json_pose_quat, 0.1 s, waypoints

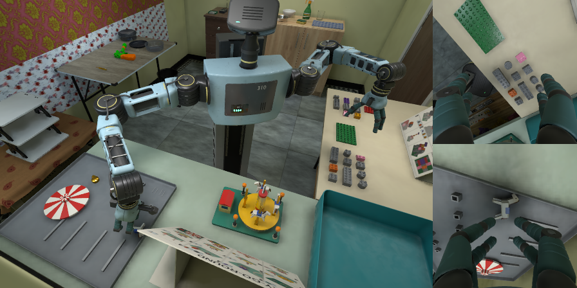R 416 -483 849, -7 -24 -97, 97 -24 -1, 29, tips 19 -22 131, 19 23 131, -19 22 131, -19 -23 131. L 169 504 977, 0 -1 -100, 92 39 0, 112, tips 19 66 131, 19 -66 131, -19 -66 131, -19 66 131. Base. Camera 838 -254 1575, -72 12 -69, 16 99 1
{"right": {"position": [0.416, -0.483, 0.849], "rotation": [0.076, 0.782, 0.611, -0.102], "gripper": 0.029, "thumb": [0.019, -0.022, 0.131], "index": [0.019, 0.023, 0.131], "middle": [-0.019, 0.022, 0.131], "ring": [-0.019, -0.023, 0.131]}, "left": {"position": [0.169, 0.504, 0.977], "rotation": [0.004, 0.551, 0.834, -0.002], "gripper": 0.112, "thumb": [0.019, 0.066, 0.131], "index": [0.019, -0.066, 0.131], "middle": [-0.019, -0.066, 0.131], "ring": [-0.019, 0.066, 0.131]}, "base": [0.000, 0.000, 0.000]}

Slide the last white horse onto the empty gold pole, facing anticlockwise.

{"right": {"position": [0.418, -0.485, 0.838], "rotation": [0.078, 0.782, 0.610, -0.100], "thumb": [0.019, -0.024, 0.131], "middle": [-0.019, 0.021, 0.131]}, "left": {"position": [0.169, 0.505, 0.977]}}
